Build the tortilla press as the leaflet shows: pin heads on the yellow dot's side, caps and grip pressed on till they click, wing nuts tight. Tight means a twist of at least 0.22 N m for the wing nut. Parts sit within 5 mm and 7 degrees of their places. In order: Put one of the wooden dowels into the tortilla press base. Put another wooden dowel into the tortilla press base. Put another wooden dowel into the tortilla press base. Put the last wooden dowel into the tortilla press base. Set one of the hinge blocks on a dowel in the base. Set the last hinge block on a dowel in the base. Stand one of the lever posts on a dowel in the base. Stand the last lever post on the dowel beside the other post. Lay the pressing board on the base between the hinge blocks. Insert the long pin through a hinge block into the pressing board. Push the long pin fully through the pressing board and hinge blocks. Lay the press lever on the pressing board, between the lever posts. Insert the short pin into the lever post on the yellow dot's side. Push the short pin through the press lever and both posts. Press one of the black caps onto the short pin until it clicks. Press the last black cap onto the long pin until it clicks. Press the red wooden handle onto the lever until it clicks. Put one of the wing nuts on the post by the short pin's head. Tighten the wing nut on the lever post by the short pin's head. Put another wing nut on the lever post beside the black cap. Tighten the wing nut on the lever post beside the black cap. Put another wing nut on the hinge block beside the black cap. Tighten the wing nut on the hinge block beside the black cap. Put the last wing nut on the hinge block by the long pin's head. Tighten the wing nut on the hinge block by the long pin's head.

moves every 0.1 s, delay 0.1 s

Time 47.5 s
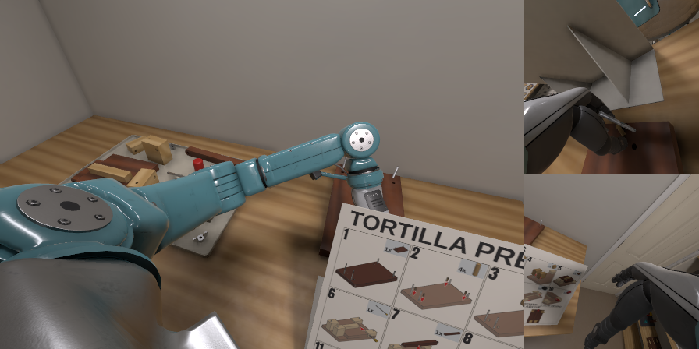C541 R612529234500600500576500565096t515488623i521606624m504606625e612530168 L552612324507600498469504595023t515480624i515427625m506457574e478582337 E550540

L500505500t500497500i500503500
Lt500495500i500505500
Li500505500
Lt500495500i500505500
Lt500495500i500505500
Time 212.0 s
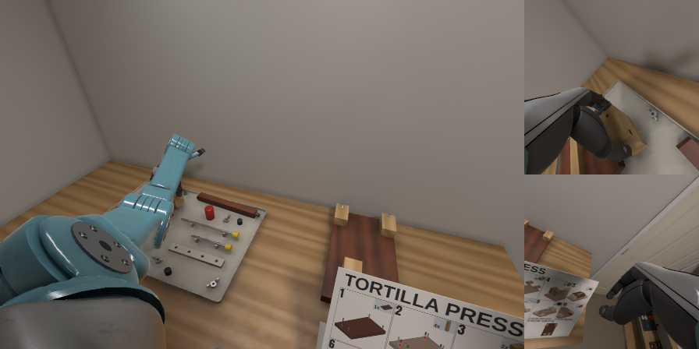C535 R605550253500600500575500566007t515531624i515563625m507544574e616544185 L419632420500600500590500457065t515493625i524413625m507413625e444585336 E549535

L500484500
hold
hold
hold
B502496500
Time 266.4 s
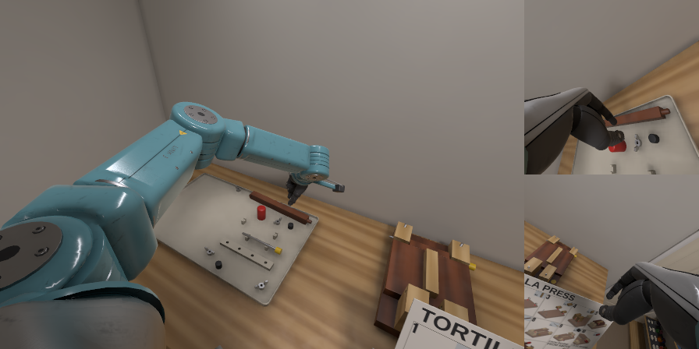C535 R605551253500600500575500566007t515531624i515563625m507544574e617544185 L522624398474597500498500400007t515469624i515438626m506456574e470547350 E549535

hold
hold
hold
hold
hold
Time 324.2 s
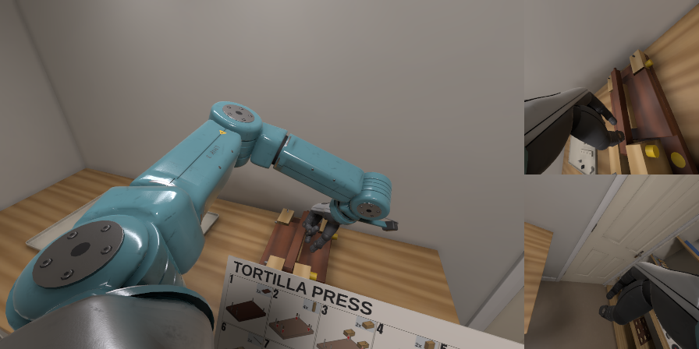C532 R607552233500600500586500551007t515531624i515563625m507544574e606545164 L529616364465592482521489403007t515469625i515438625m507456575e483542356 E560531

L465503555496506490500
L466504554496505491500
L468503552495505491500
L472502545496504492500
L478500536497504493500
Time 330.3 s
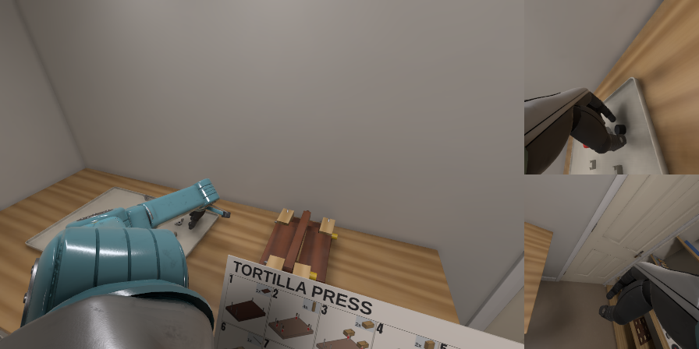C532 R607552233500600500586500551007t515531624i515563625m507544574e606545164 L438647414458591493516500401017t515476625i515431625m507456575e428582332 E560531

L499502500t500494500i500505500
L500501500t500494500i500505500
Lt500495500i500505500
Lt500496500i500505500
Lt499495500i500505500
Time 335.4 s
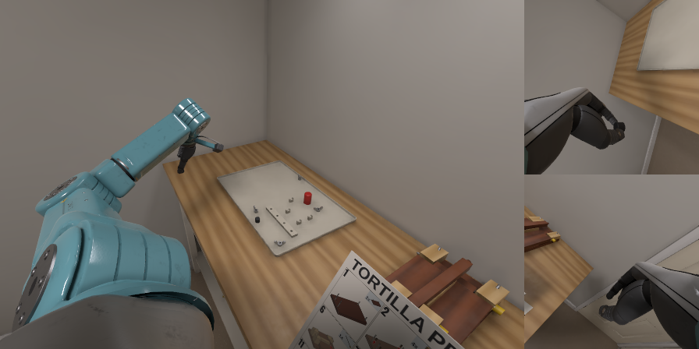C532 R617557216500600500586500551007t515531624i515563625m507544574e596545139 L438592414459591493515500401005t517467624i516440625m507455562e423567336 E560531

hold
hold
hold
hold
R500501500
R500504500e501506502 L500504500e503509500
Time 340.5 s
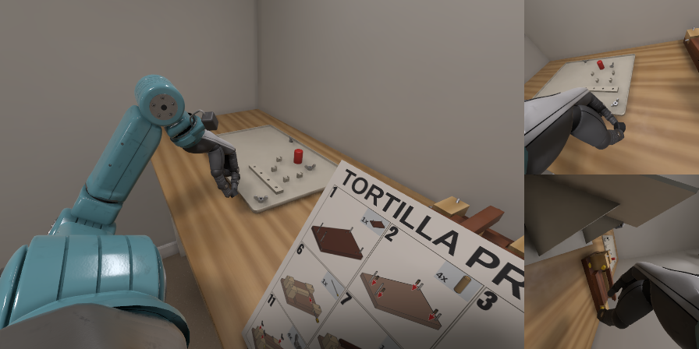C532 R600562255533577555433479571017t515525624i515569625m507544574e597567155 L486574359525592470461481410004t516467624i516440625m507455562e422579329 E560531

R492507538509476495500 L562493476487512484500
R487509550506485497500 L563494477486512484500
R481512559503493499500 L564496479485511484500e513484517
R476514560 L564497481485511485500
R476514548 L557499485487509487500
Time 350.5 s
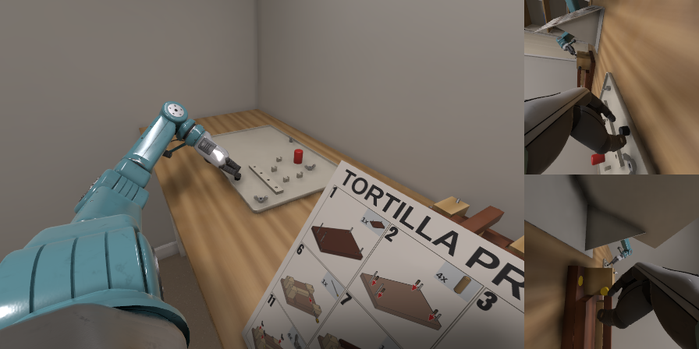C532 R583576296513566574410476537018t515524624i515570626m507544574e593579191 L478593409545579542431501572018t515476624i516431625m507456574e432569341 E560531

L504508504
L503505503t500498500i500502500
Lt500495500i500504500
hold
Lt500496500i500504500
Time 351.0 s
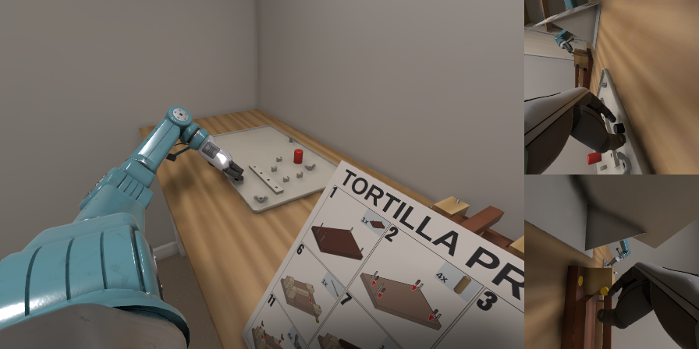C532 R583576296513566574410476537018t515524624i515570626m507544574e593579191 L480596410545579542431501572013t515473624i516433625m507456574e434569342 E560531

Lt500496500i500504500
Li500504500
Lt500497500i500504500
Lt499496500i500504500
Lt500499499i500502499
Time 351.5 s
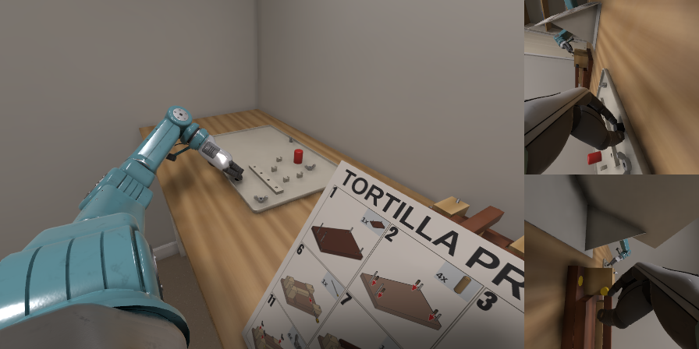C532 R583576296513566574410476537018t515524624i515570626m507544574e593579191 L480596410545579542431501572007t516469624i516438626m507456574e434569342 E560531

Lt501493498i501507498m500500498
Lt501487496i502512496m500500497
L500496500t501485495i502514495m500500497
L500491500t501485495i502514495m500500497
L500485500m500500497
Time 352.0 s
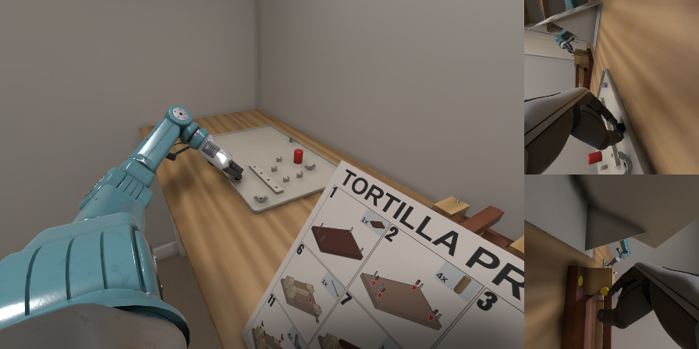C532 R583576296513566574410476537018t515524624i515570626m507544574e593579191 L480595410545579542431501572004t515467624i516440625m507456571e434569342 E560531

L500484500m500500497
L500489500m500500497e497492501
hold
Lt502488496i502512496m500500497
Lt501493498i501507498m500500497
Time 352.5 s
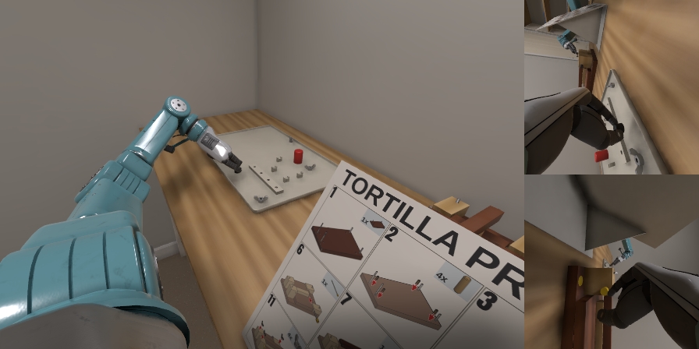C532 R583576296513566574410476537018t515524624i515570626m507544574e593579191 L480590410545579542431500572004t515467624i516440625m507456567e433565343 E560531

Lt501495499i501505499m500500497
R503500496500498504500 L502499493497498502500m500499498
R509500489500495512500 L506498482491493505500i501506498
R518500478500493519500 L513496470483487509500
R525501468499493522500e501504485 L522493461477483510500t501492498i501508498
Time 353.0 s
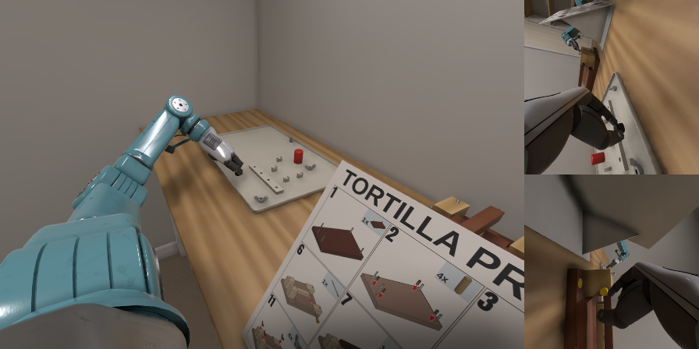C532 R585576293502567574412466533018t515524624i515570626m507544574e593580190 L481590405538584538426503567005t515468624i516440625m507455563e432567342 E560531

R532502459498494522500 L531492456472480510500t501490497i501509497
R537502453496494523500 L539491455467478509500t501489497i501510497
R541503452492495526500 L546491457464477507500t501487496i502512496m500500499
R542504454487495528500 L551491462463476504500t501486495i502513495e505488507
R533503468481496529500 L555491467463476500500i502514495
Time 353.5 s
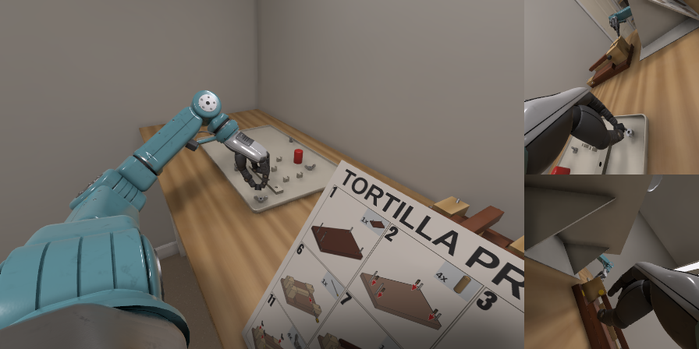C532 R602577271465566567431434530018t515524624i515570626m507544574e594581183 L499586382516599496406516529004t516467624i516440625m507455563e431569341 E560531

R516502490474497529500 L557492472463475497500t502485495
R497500512467499526500 L557493477464475494500
R481497527463501521500 L558494482465476490500
R473494531462505517500e502488513 L554496486469478488500
R471492528461508514500 L548497490474481488500
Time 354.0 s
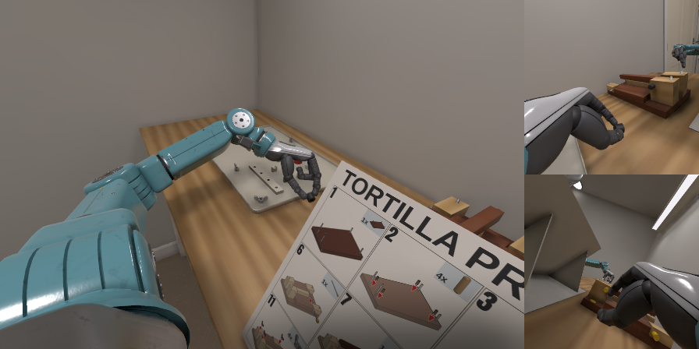C532 R602577271433568531463434566018t515524624i515570626m507544574e596571193 L530582367535578448407525474004t516466624i516440625m507455563e435567344 E560531

R475492522462512511500 L548497494481485491500
R482493518465516509500 L555497496489491494500
R492496516467521508500 L562498499496496497500
R505499518470527507500 L568499502499498498500
R517503524473531505500 L570500506
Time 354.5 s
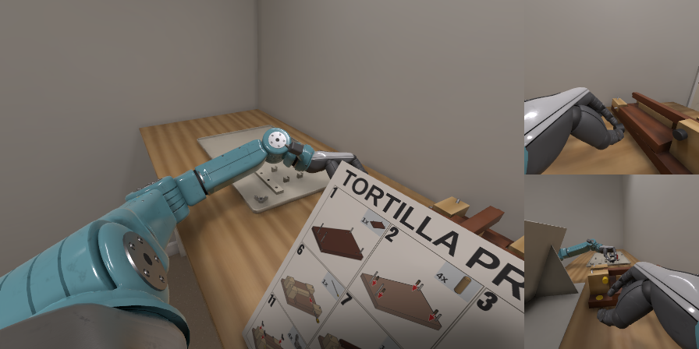C532 R593574280425565506496486599018t515524624i515570626m507544574e598565193 L558580364552559439416525452004t516466624i516440625m507455563e450575346 E560531

R527508531478535503500 L570503511
R527508530485531501500e502482507 L557505511
R517505517493517500500 L531503506
L509501502502499500500
R500500500500501499500 Lt501488497i502512496
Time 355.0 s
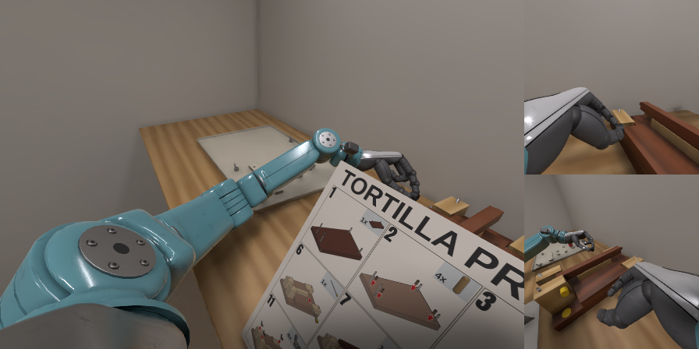C532 R603577292428566521539514591018t515524624i515570626m507544574e599556196 L584581367553559439416525452003t516466624i516440625m507455563e481576346 E560531

R500500500 Lt500493498i501507498
Lt501495499i501506499
R502501502500502500500 L502501502m500500501
R514506517498514499500 L516507508
R529513534496528497500 L532515513t500494498i501506498
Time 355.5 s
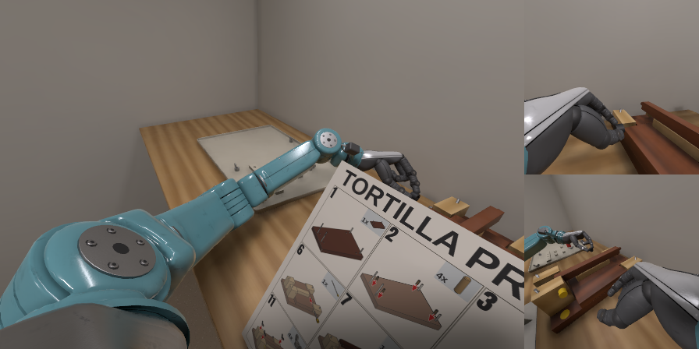C532 R604577294429566523543514589018t515524624i515570626m507544574e600556195 L585582368553559440416526452005t516467624i516440626m507455563e481576346 E560531

R536517542498536495500 L531522510t500493498i501507498
R534518540501537492500 L517523505t500491497i501508497
R523514530504533491500 L505515502t501490497i502510497
R513511519507528490500 L501506501t501491497i501508497m500500499
R506512510506519493500 Lt501494498i501506498
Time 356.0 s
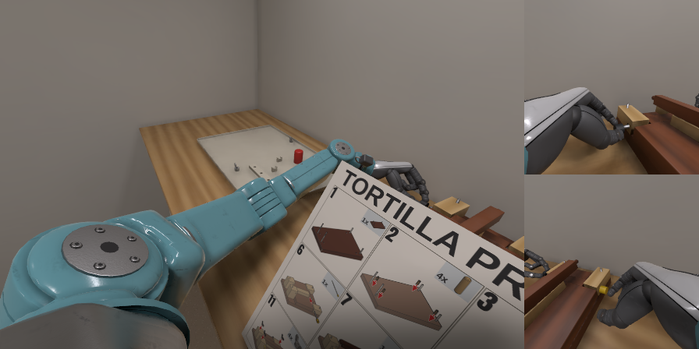C532 R620585313460572557586507551018t515524624i515570626m507544574e598554202 L595590371553559439416526452004t516467624i516440625m507455563e497573342 E560531

R502515505504510496500e499506500
R500512503502504498500 Lm500500501
R500505501
hold
hold
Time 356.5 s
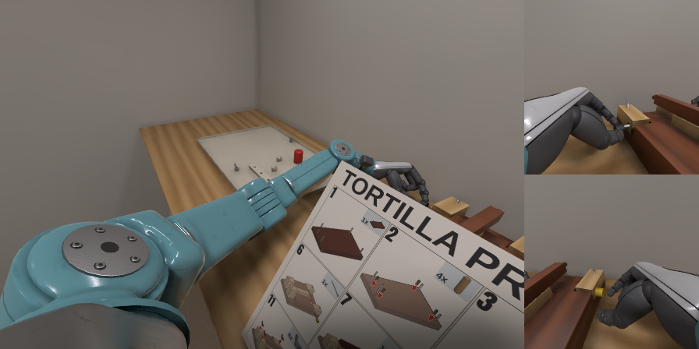C532 R621590315473571565592500539018t515524624i515570626m507544574e597556202 L595591372553559440416526452004t516467624i516440625m507455563e497574342 E560531

R498502503 L501500501
R497502507 L502499502
R497501507 L503499500
R499500504 L503499497
R499500502 L503500495
L502500495
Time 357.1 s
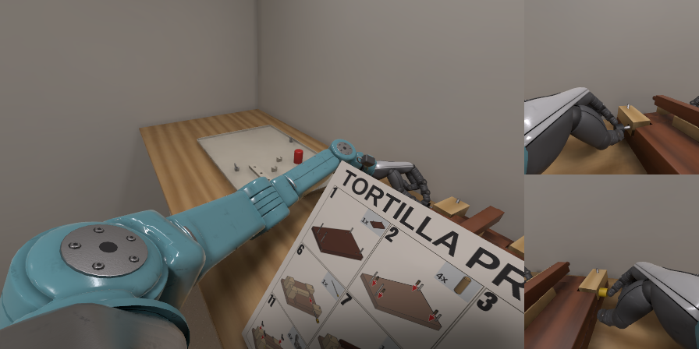C532 R620591317473571565592500539017t515524624i515569626m507544574e596556204 L596590371553559440416526452004t516467624i516440625m507455564e498573342 E560531

L502500496
R499500502 L502500496
L502500496
R498501503 L502501496
L503501496
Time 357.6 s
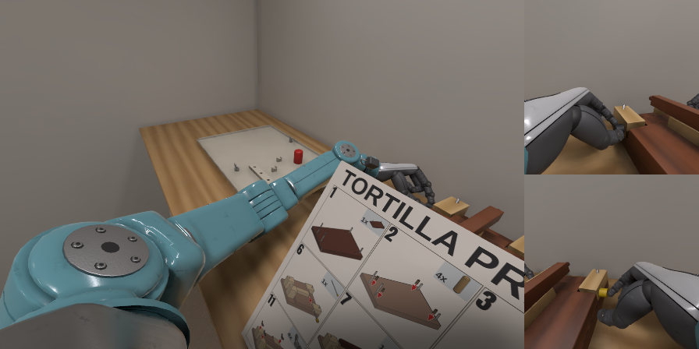C532 R620591318473571565592500538017t515524624i515569625m507544574e596556205 L597590369553559440416526452004t516467624i516440625m507455564e497574342 E560531

L503500495
Lt502491498i501508497
Ri501500500 Lt503490497i501509497m500500499
Lt503488497i501511497
Lt503487496i502512496
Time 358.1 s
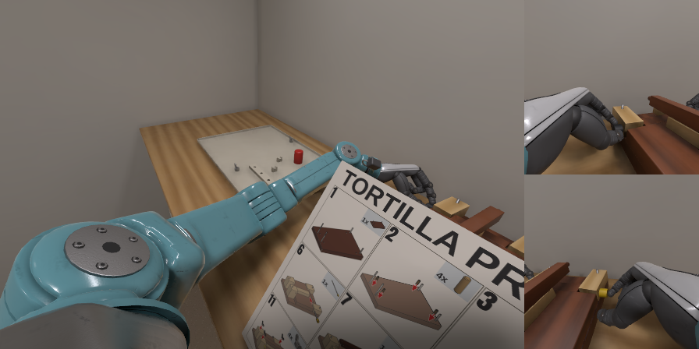C532 R621591318473571565593500538017t515524624i515569625m507544574e596556205 L598590368553559440417526451004t515467624i516441625m507455563e497575341 E560531

Lt503485496i502514495
hold
Li502513495
R498500501 L501502500
R499500499 L499502503
R501501497i501500500 L498502504
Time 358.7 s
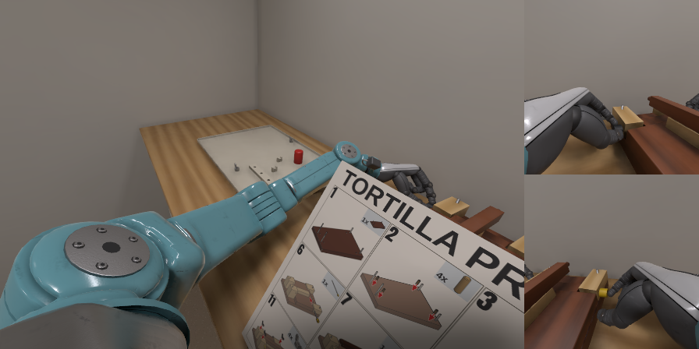C532 R621591318473571565592500538017t515524624i515569625m507544574e596556205 L598590369553559440416526452003t515466624i516442625m507455563e497575342 E560531

R503501495
R504500495 L499501503
R502500497i499500500
hold
hold
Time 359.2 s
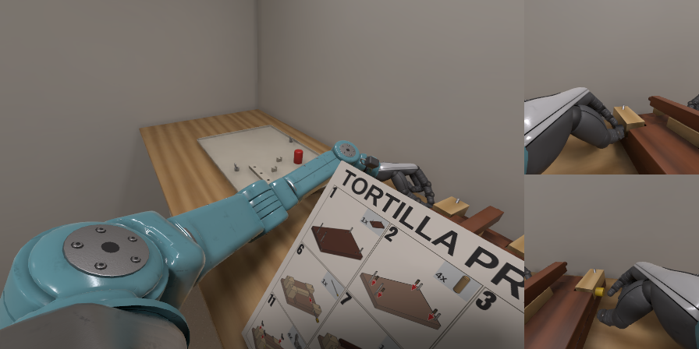C532 R621591316473571565592500539017t515524624i516569625m507544574e597557203 L597590369553559439416526452002t517465624i516442625m507455563e497574342 E560531

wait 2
L501502500
L502502498t500489497i502510497
L502502498t500496499i500503499
Lt500501500i500499500
Li500499500
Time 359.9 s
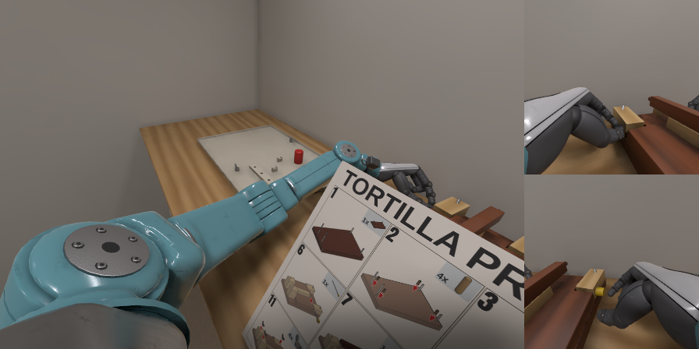C532 R621591316473571565592500539017t515524624i515569625m507544574e597557203 L598590369553559440416526452002t517466624i516442625m507455563e497575341 E560531

Lt501501500i500498500
Lt501502500i500498500
Lt500506500i499494500m500500502
Lt498507500i499493500
Lt498505500i499495501m499501507
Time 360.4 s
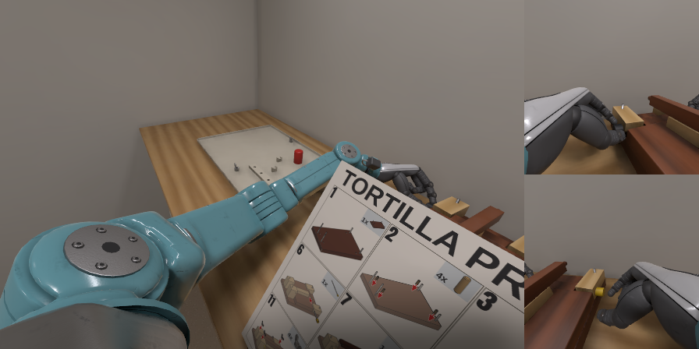C532 R621591316473571565592500539017t515524624i515569625m507544574e597557203 L598590368553559440416526452009t517470624i516438625m507455563e497575341 E560531

Lt499501500m500503506
R501498499 L500498500m500501506
R503490494 L500488500m500500505
R505480486 L499477502500498500500t499502500i500499500
R501471474e511483473 L495474512500490502500t499507500i500493500
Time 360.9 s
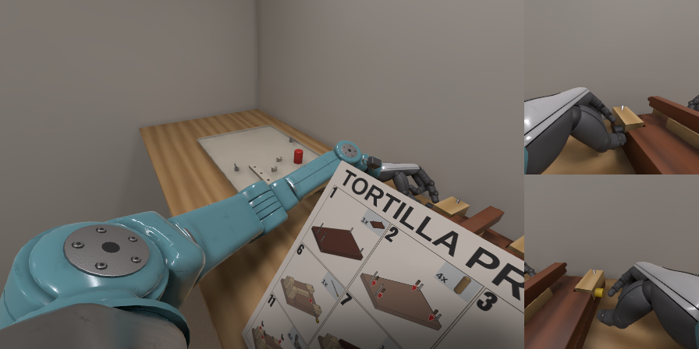C532 R622589315473571565592500539017t515524624i515569625m507544574e597556202 L598589368553559440416526452014t516474624i515432626m507457572e497574341 E560531

R495465464 L490479523500481504500t499509500i500492500e472495514
R488462456 L481484537499472504500m500500501e461494516
R484461451 L472488546499466504500
R481461448 L465491550498463505500
R480462448499499500500 L461493549497462505500
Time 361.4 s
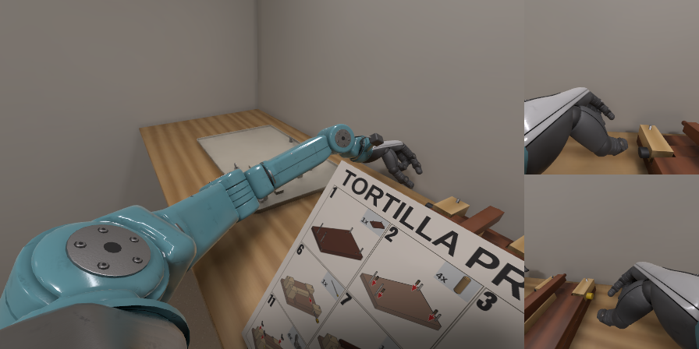C532 R619571296473570566592499538017t515524624i515569625m507544574e603547182 L591579384568563463439521424027t515482624i515424626m507457574e482571348 E560531

R482465452495493499500 L458495548496462504500
R483467457491486497500 L454496547496461504500
R483466458487478493500 L451497544496460504500
R482464456485472490500 L449498541495460503500
R480463453484468487500 L447499538494460502500
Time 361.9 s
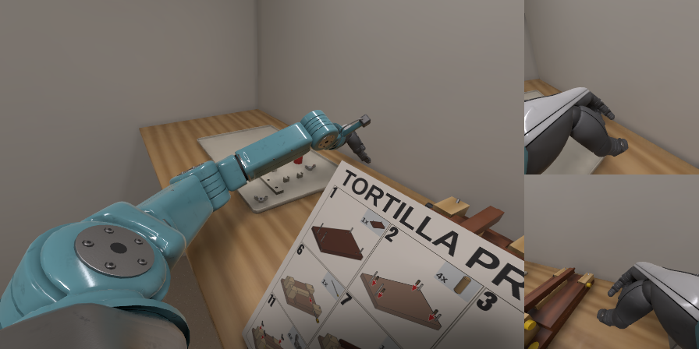C532 R609554271468579553585499553017t515524624i515569625m507544574e602537161 L568576410573568508499513401027t515483624i515424626m507457574e470568351 E560531

R478462452484466485500 L445501535494460502500
R476462450486465483500e492477487 L443503531494460502500
R475463449488466481500 L442506526493461501500
R476465448490467480500 L447509518494465500500e505496501
R477469450493468481500 L455513511495470500500
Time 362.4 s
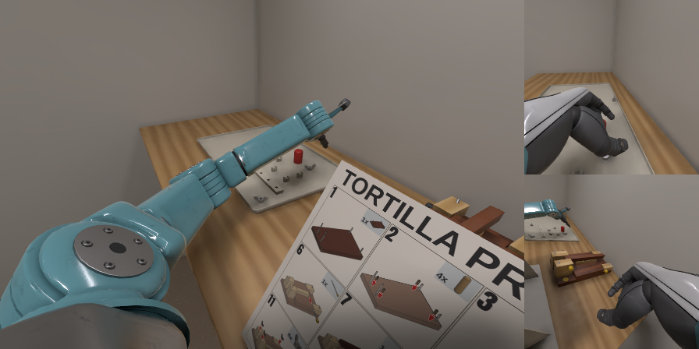C532 R598535244475596513541498591017t515524624i515569625m507544574e598526153 L539576428552572546563504423027t515483624i515424626m507457574e470568351 E560531

R480479457495472483500 L471519505496478500500
R485490467497478487500 L486522501497487500500
R492496481498488493500 L496516499498494500500
R497499493499495497500
L500502500
